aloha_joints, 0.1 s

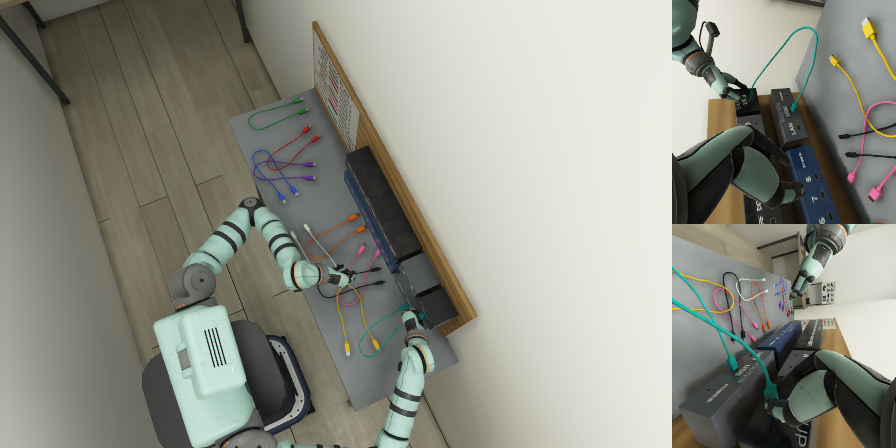R joints 71 47 -44 87 103 -67 -40, 611 -88 1096, 60 6 -80, -7 100 3, 7, tips 17 27 104, 13 54 106, 6 38 53. L joints 58 50 -44 132 63 -109 42, 483 134 1068, 57 42 -71, -59 80 -1, 15, tips 13 -20 104, 13 -59 106, 5 -37 63. Torso joints 281. Base. Camera 255 -216 2576, 16 31 -94, 91 -41 2
[1.015, 0.870, -0.777, 2.309, 1.101, -1.899, 0.740, 0.19, 0.013, -0.020, 0.104, 0.013, -0.059, 0.106, 0.005, -0.037, 0.063, 1.244, 0.819, -0.763, 1.519, 1.789, -1.163, -0.701, 0.08, 0.017, 0.027, 0.104, 0.013, 0.054, 0.106, 0.006, 0.038, 0.053, 0.281, 0.000, 0.000, 0.000]

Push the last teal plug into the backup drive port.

[0.956, 0.886, -0.803, 2.323, 1.065, -2.025, 0.894, 0.20, 0.013, -0.019, 0.104, 0.013, -0.059, 0.106, 0.005, -0.037, 0.063, 1.248, 0.883, -0.760, 1.648, 1.789, -1.178, -0.594, 0.00, 0.014, 0.039, 0.101, 0.015, 0.040, 0.102, 0.005, 0.037, 0.060, 0.281, 0.000, 0.000, 0.000]
